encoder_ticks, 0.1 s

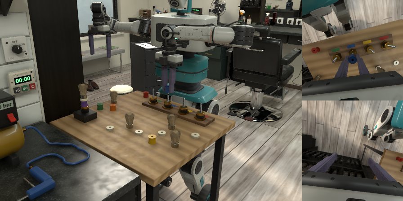R joints 115 100 -86 129 -74 115 -148, 256 -422 180, 0 0 -100, 0 100 0, 128. L joints 102 38 -93 123 100 -89 74, 350 121 107, -1 0 -100, 17 99 0, 31. Torso joints 356. Base. Camera 1379 803 542, -74 -56 -37, -61 80 0
3360,3186,1072,3516,1205,3357,369,128,3206,2481,985,3442,3188,1041,2893,31,356,0,0,2048

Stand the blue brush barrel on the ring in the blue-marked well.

3360,3187,1072,3517,1205,3358,369,128,3202,2481,982,3441,3182,1043,2892,0,356,0,0,2048
